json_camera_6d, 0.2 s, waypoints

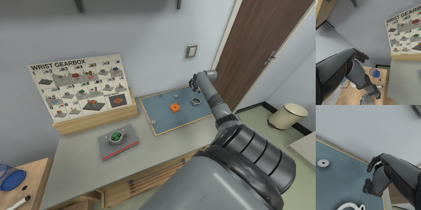R 281 -131 890, -4 66 75, -14 -75 65, 10, tips 17 28 108, 26 65 109, 6 44 75, -13 40 67. L -438 35 205, 0 71 71, 88 33 -34, 96, tips 17 13 122, 29 -106 123, 6 -107 125, -18 -107 121. Base. Head -38 45. Camera 602, 0 -71 -71
{"right": {"position": [0.281, -0.131, 0.890], "rotation": [-0.989, 0.083, -0.124, -0.144, -0.750, 0.646], "gripper": 0.010, "thumb": [0.017, 0.028, 0.108], "index": [0.026, 0.065, 0.109], "middle": [0.006, 0.044, 0.075], "ring": [-0.013, 0.040, 0.067]}, "left": {"position": [-0.438, 0.035, 0.205], "rotation": [0.474, -0.623, 0.622, 0.881, 0.333, -0.337], "gripper": 0.096, "thumb": [0.017, 0.013, 0.122], "index": [0.029, -0.106, 0.123], "middle": [0.006, -0.107, 0.125], "ring": [-0.018, -0.107, 0.121]}, "base": [0.000, 0.000, 0.000], "head": [-0.671, 0.786]}

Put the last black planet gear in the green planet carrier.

{"right": {"position": [0.326, -0.138, 0.906], "rotation": [-0.993, 0.077, -0.092, -0.119, -0.756, 0.644], "gripper": 0.010, "thumb": [0.017, 0.028, 0.108], "index": [0.026, 0.065, 0.109], "middle": [0.006, 0.044, 0.075], "ring": [-0.013, 0.040, 0.066]}, "left": {"position": [-0.438, 0.035, 0.205], "rotation": [0.475, -0.622, 0.622, 0.880, 0.334, -0.338], "gripper": 0.096, "thumb": [0.017, 0.013, 0.122], "index": [0.029, -0.106, 0.123], "middle": [0.006, -0.107, 0.125], "ring": [-0.018, -0.107, 0.121]}, "base": [0.000, 0.000, 0.000], "head": [-0.670, 0.786]}
